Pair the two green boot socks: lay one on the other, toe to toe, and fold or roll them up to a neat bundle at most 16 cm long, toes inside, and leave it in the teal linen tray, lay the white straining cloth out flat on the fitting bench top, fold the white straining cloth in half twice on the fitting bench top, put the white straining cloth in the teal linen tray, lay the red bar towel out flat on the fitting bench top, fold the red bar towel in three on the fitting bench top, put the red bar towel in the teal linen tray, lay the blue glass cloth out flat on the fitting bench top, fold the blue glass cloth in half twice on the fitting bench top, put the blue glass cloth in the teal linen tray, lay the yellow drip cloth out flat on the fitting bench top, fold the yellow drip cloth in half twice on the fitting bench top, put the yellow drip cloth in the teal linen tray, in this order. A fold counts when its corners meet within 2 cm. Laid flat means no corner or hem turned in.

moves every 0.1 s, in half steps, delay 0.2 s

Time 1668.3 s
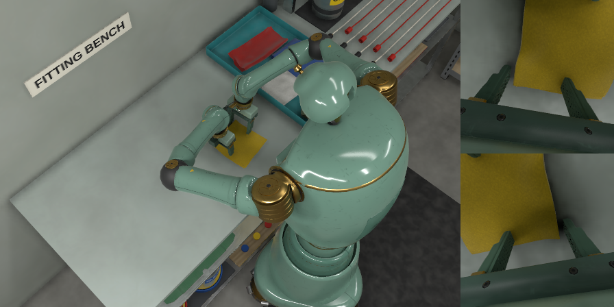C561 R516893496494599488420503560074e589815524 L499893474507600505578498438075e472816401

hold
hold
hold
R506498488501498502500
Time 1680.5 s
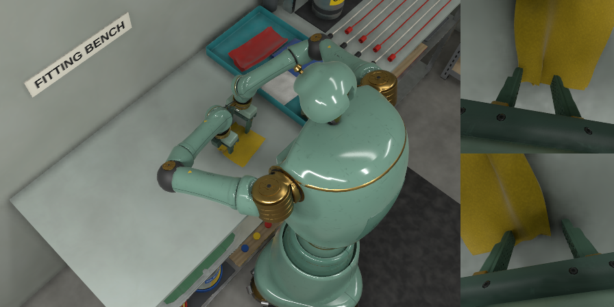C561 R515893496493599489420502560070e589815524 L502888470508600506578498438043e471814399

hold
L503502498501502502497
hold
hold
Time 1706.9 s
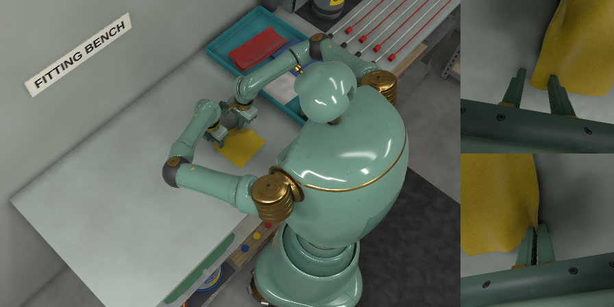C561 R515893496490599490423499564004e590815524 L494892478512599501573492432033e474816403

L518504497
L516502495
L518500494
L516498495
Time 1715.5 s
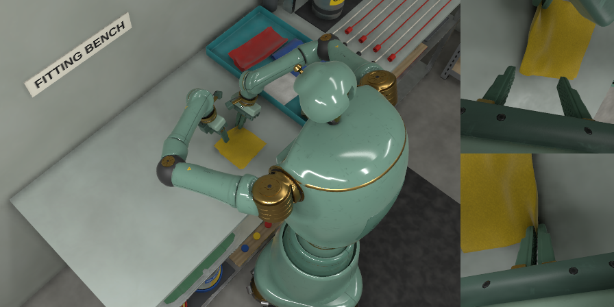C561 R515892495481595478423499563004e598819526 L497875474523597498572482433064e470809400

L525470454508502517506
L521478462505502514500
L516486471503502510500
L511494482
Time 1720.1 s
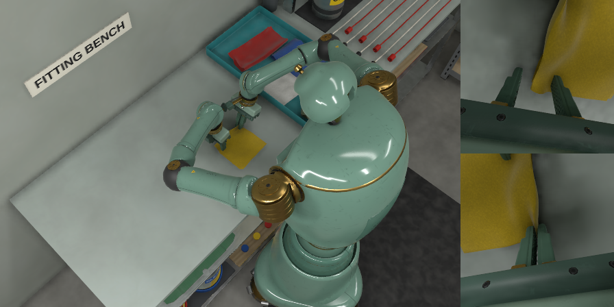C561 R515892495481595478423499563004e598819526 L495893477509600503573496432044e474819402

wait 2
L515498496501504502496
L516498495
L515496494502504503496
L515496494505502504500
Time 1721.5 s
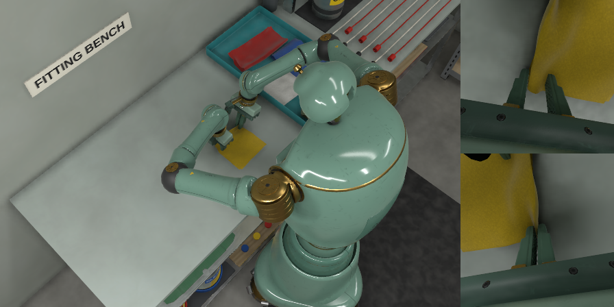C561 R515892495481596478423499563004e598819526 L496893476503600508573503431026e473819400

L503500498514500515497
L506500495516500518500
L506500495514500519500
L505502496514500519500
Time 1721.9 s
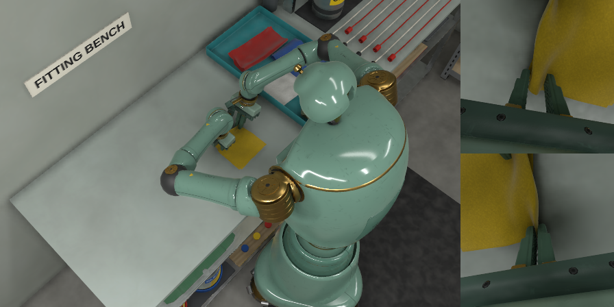C561 R515892495481595478423499563004e598819526 L496892476495599516572515432023e472819398

L505504496516500518500
L505504496516500518500
L504504495514500519497
L505506494514500519500
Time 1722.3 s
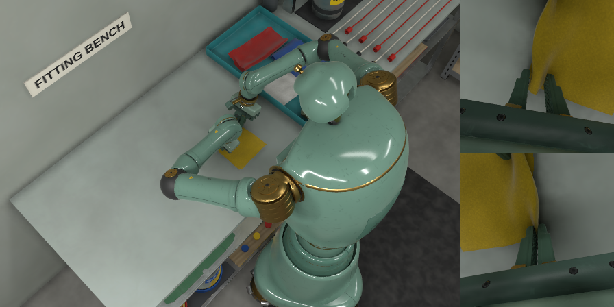C561 R515892495481595478423499563004e598819526 L497891476483594528569532435023e472821396

L508506494513500518500
L506508495510500513500
L506508495506500508500
hold
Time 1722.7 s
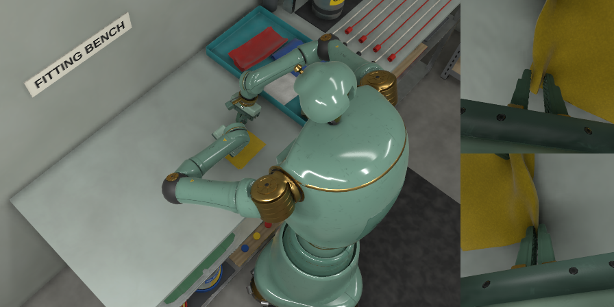C561 R515892495481595478423499563004e598819526 L497891475471588538564547439019e473824394

L506508495
hold
hold
L505506496496500498505
L503504498495502496510
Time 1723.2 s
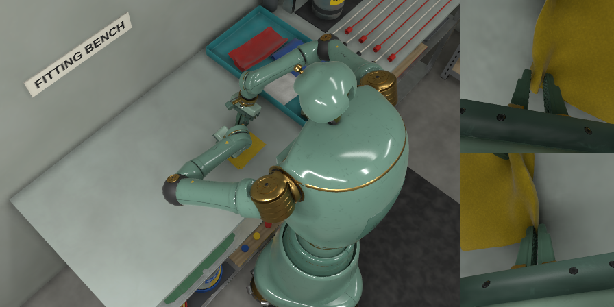C561 R515892495481596478423499563004e598819526 L497890475469586540563550441019e473825393

L502504499
L499502498496500495503
L500494497490500487500
L504486499486502481500
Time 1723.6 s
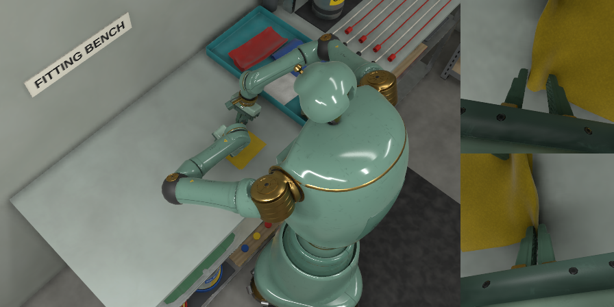C561 R515892495481596478423499563004e598819526 L496890476471588538563548439031e473824394

L506478501483502478500
L506478501484502475500
L512482509487502472500
L517486520490502470505
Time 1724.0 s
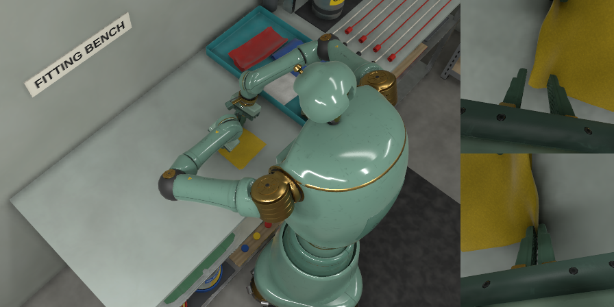C561 R515892495481596478423499563004e598819526 L496887476484594529569532435032e471819395

L524490525492502469500
L526490525496504471500
L526494521500504477500
L522504519504502482500
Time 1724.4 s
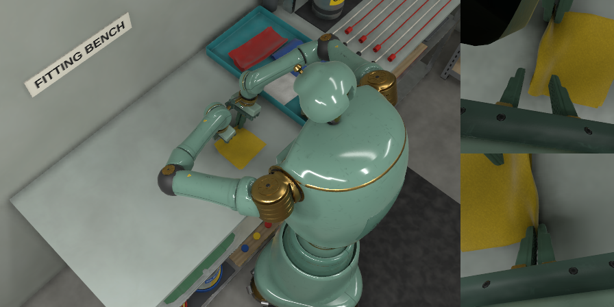C561 R515892495481596478423499563004e598819526 L499884481507597523572511432037e471816397

L522510516506502485500
L522510516505502486503
L516512508
L513514500502502499494
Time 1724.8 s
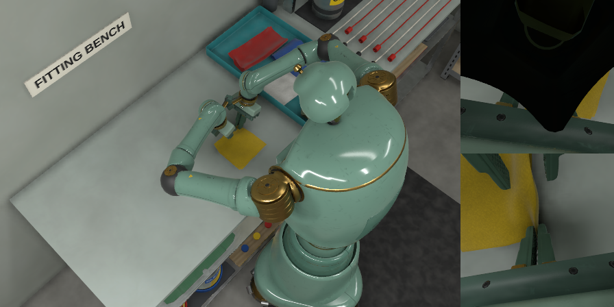C561 R515892495481596478423499563004e598819526 L503885486520595525572503431037e472819398

L509514496
L509514496
L509514496
L511512494
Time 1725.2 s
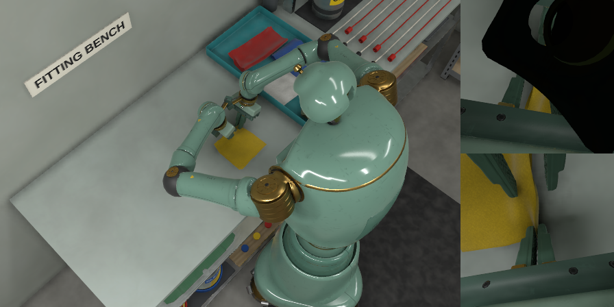C561 R515892495481596478423499563004e598819526 L504888487523594526572501431034e474822399

L511506494
hold
hold
hold
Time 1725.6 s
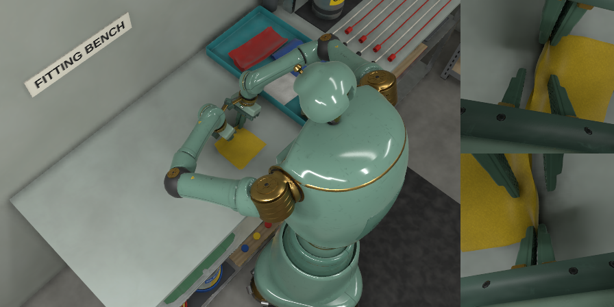C561 R515892495481596478423499563004e598819526 L504890487522594526573502431034e474824399

L512502496
L515506496
L515506496500502500500
L511502494
L509500496
hold
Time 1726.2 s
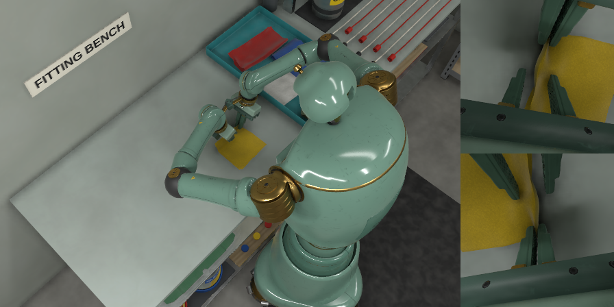C561 R515892495481596478423499563004e598819526 L504892487523594526573501431034e475824399

hold
hold
L511498494501502502496
hold
L511496494502502503496
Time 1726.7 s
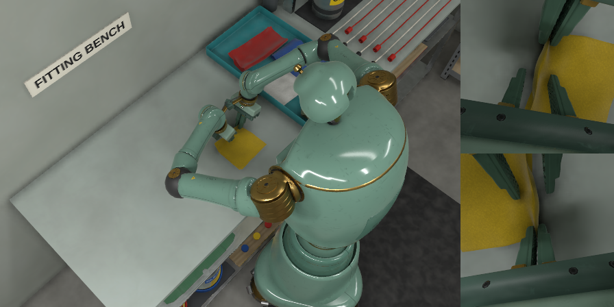C561 R515892495481596478423499563004e598819526 L504892487523594526573501431034e475825399

L511496494505502506500
L511498494506500508497
L510500493507500510500
L508500494508500511496
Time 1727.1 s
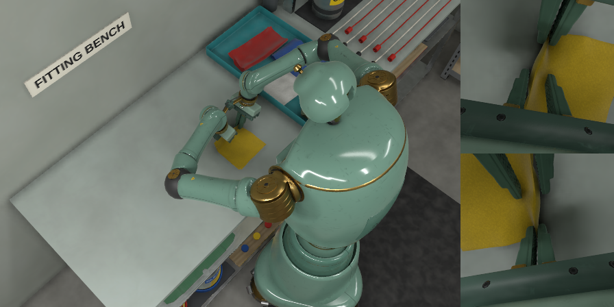C561 R515892495481596478423499563004e598819526 L504892486520594528572504431026e475825398

L507500492511500514500
L507500492514500515500
L508500494515500516500
L506500495514500519496
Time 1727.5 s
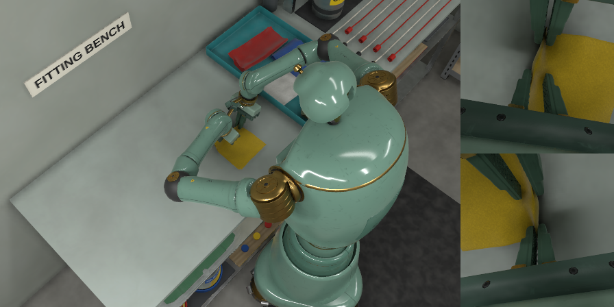C561 R515892495481596478423499563004e598819526 L505891486513593534572515432019e474826396

L508500494514502519500
L510500493513502518500
L508500494511500514500
L506502495508500511500
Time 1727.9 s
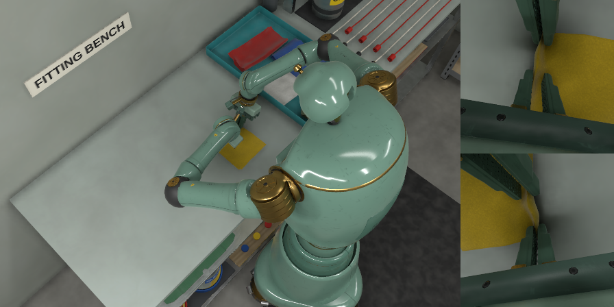C561 R515892495481595478423499563004e598819526 L506891486501589545569532435015e475828393

L506502495505500506500
hold
hold
hold
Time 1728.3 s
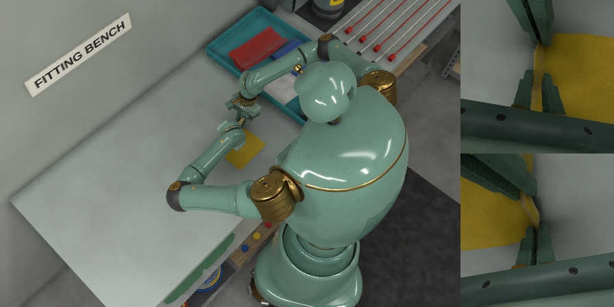C561 R515892495481596478423499563004e598819526 L506890485494586551566542438015e476831391

L505502496492502493500
L505504496486502488500
L505504496484500485500
L505504494484500485496
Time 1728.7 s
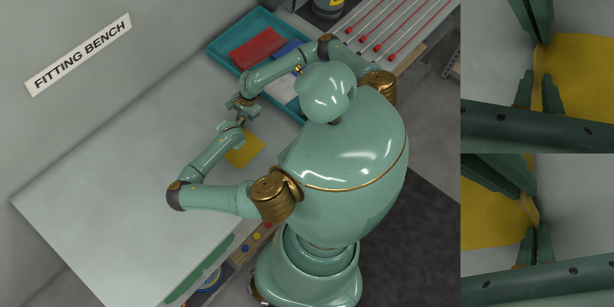C561 R515892495481596478423499563004e598819526 L506890485497587549567538436015e475831391

L505504494482500483500
L504504495482500483500
L504504495484500485500
L504502495485500486500
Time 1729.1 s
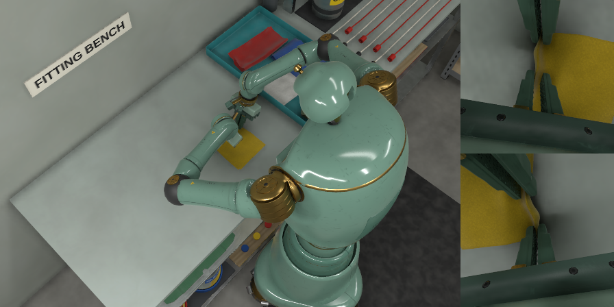C561 R515892495481596478423499563004e598819526 L506891485508592538571521433011e474827394

L500502490485500494500
L498502487487500500500
L494502485488500504500
L494502485488502504500
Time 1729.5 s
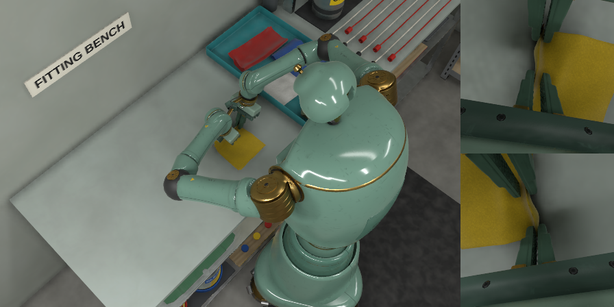C561 R515892495481596478423499563004e598819526 L505891484515595528573509432011e474824397

L495500486488502504500
L496500485491500504500
L499500486491500504500
L498500484490502503500
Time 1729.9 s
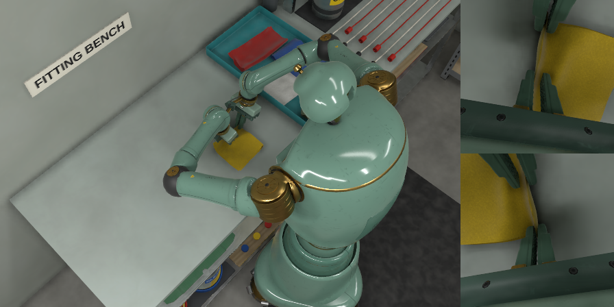C561 R515892495481595477423499563004e598819526 L503892482513597521573505431011e474822399

L496500485491502504500
L496498485492502506500e514496532
L499498486493502508500
L500500487493502508500
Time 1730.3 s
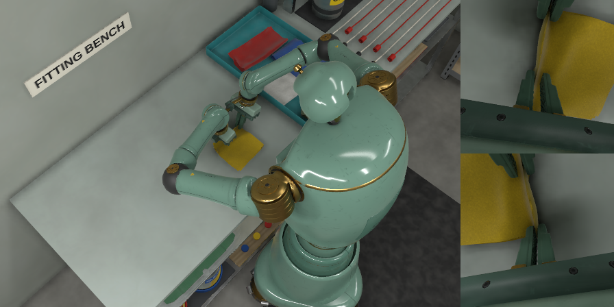C561 R515892495481595478423499563004e598819526 L501892480511598514573502431011e474820400

L500500487495502506500
L498500487494502505500
L496500485494502505500
L499500486495502506500
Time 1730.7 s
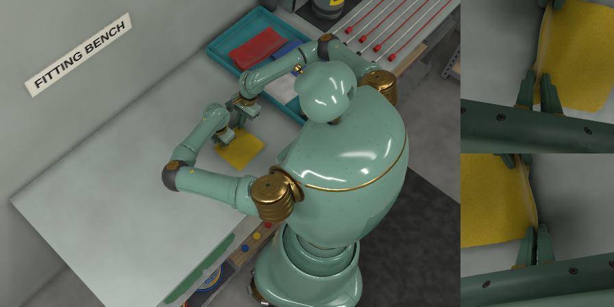C561 R515892495481596478423499563004e598819526 L499892478507599510572502431011e473818401

L502500489
hold
L506500495498500501500
hold
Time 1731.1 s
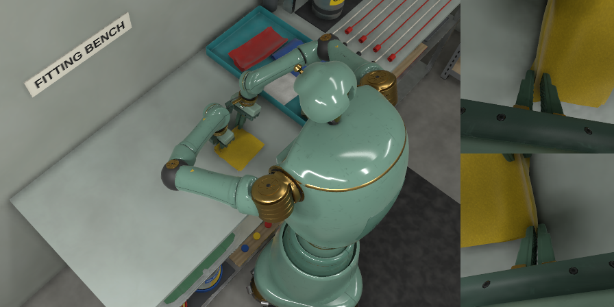C561 R515892495480595477423499563004e598819526 L497892476504600507572502431011e473817401

hold
L509498498
L510496500500502500497
L510496500
L510498500
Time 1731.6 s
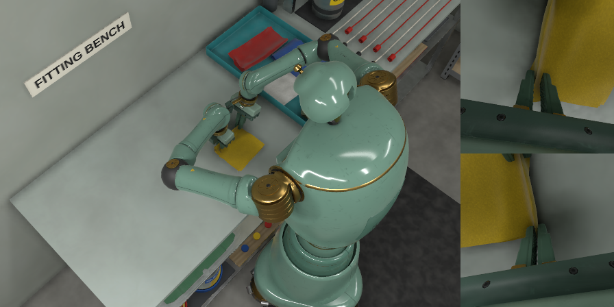C561 R515892495480595477423499563004e598819526 L498892476503600506573502431011e473817402

hold
L510500497
L510500497500502500497
hold
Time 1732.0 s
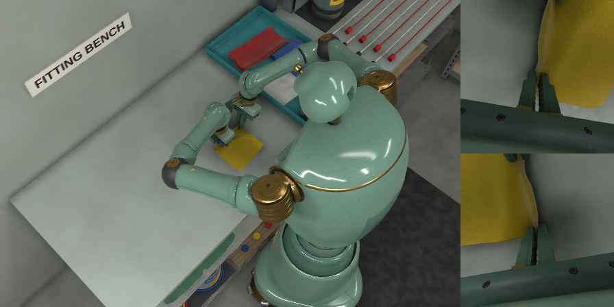C561 R515892495481596478423499563004e598819526 L498892477504600506572502431006e473816402

L508500497500502500504
hold
hold
hold
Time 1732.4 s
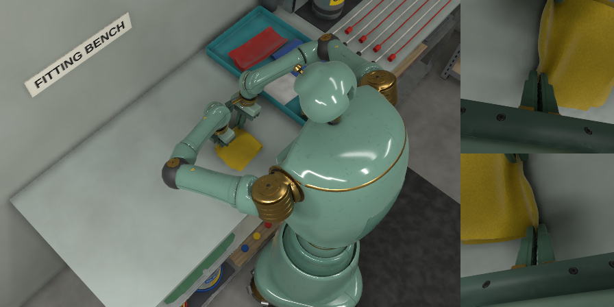C561 R515892495481595478423499563004e598819526 L498892477504600506572502431004e473817403

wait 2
L508498497500500503507
L506496495500500503514
hold
L508494494500500500508
L508482497502500499500
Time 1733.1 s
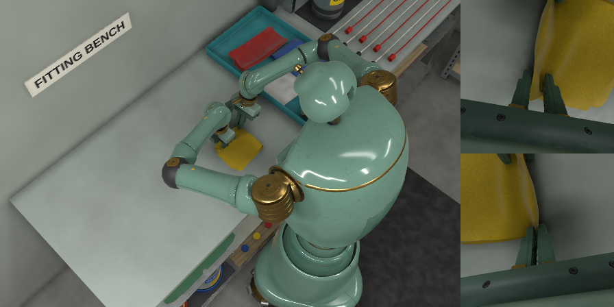C561 R515892495481596478423499563004e598819526 L498892477503600506573502431018e473816403

L505468496505502496509
L506462495505502496500
L506464491506502495506
L501474484510502490500
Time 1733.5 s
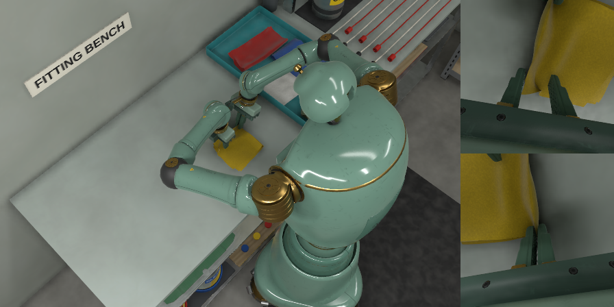C561 R515892495481596478423499563004e598819526 L498888476504600508573502432035e472815401

L494486475513500488506
L490492470516500485500
L490492473516500485507
L491494472516500485500
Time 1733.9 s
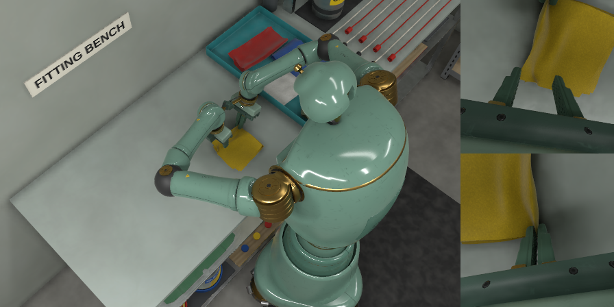C561 R515892495481595478423499563004e598819526 L497882474511598515573502432047e469814393

L491494472516500485506
L488494471518502484500
L487494472516502485500
L493496480511500492500
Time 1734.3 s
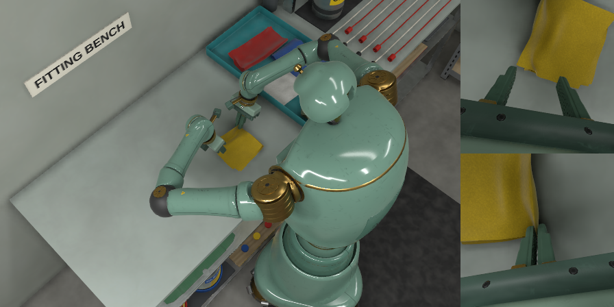C561 R515892495481595478423499563004e598819526 L494881468522594528574502432060e466816378

hold
hold
hold
hold
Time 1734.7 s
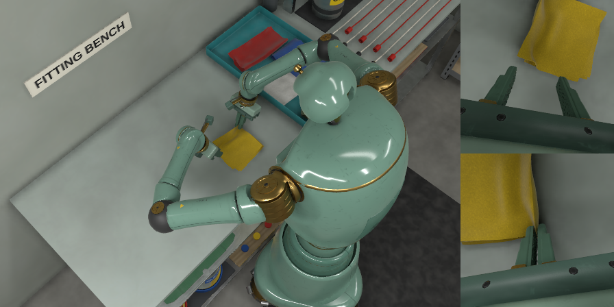C561 R515892495481596478423499563004e598819526 L491879465529589535574503432060e466818369

hold
R504494489503498498500 L498502491500500500505
R503488488506500495500 L492500483500500500506
R500482483510502490500 L482498473500500497500
R502478479513502488500 L478496467500502497506
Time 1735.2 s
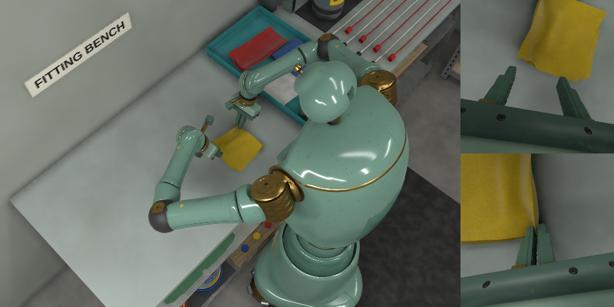C561 R515892495481596478423499563004e597818526 L491879465529589535573503432065e466818369

R503474478515502486500 L472496463503502498500
R506474478516502485500 L474496462503502498506
R504470479518502484500 L477496462503502498500
R503468478518504484500 L480494463503502498504
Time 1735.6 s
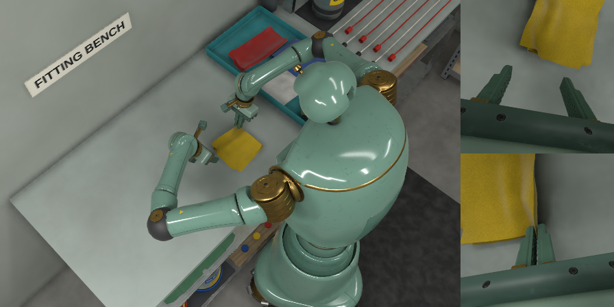C561 R514888494489599487425500566004e590813525 L486878459531588536573502432072e466816361

R503468478518504484500 L482494466502500496500
R503468478518502481500 L484494472502500496505
R505466476518502481500 L484494475503500498500
R506466478518502481500 L485494476505502496504
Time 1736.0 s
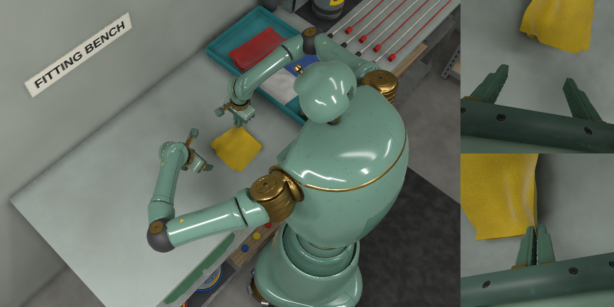C561 R514882491500600501428500569004e581805522 L481877451534586538572502431082e467814353

R508466477518502481500 L486494478505502496500
R508466477518502481500 L488494481505500496504
R506464475518502481500 L490494480503500498500
R506462475517502482500 L494494482505500496505
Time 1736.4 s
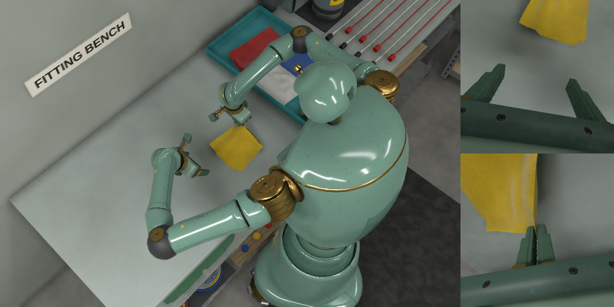C561 R514875488514598514430500571004e570796514 L477875447537584541571502430091e468813348

R506460475517502482500 L495496486505500496500
R508460477517500482500 L497496490502500496500
R506458478515496484500 L500498493502500496500
R506454478514490485500 L502498496503500498504
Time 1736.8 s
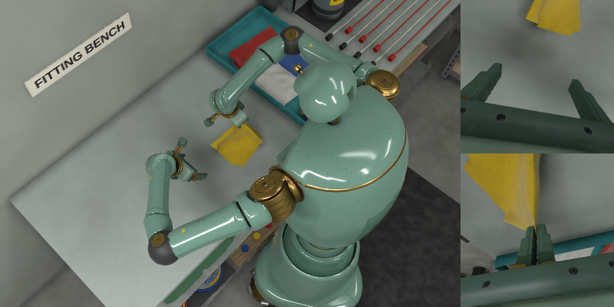C561 R515867484528592526432500573004e561787505 L475873444540581543571502430100e469812344

R505448476513488488500 L503498498
R505446476513488488500 L503498498
R503448480512488489500 L503498498502500499500
R502452483512486489500 L502498499502500499504
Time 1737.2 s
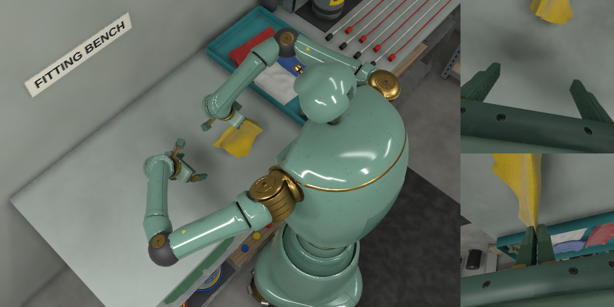C561 R515857481536585537429500570004e556779495 L475872443542579544571502430104e469812343

R503462488512486489500 L502500499502500499500
R502470493510484490500
R501478494506480495500
R499484496502476499500
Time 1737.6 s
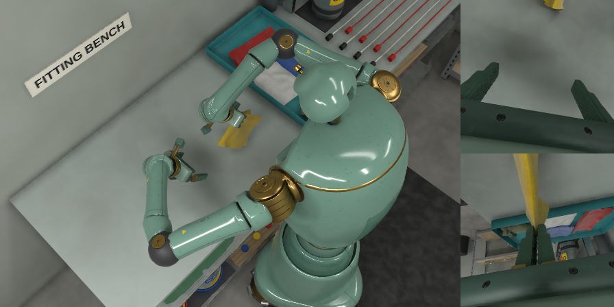C561 R515846479540578548423500564004e554771486 L475871444543578545571502430108e469812343

R496488498501474502500 L503502498
R497490500501474502500
R498490497500474500500 L504502499
R499490496500474500500
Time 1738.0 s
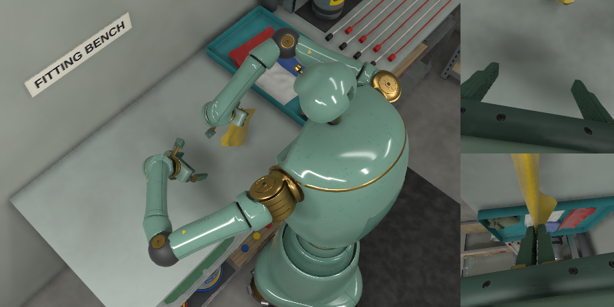C561 R515843479533576557413500550004e554769485 L475871444543578545571502430108e469812343

R499490496500474500500 L503502500
R498490497500472503500 L504502502
R498490497500472503500
R499490496500474500500 L504502502
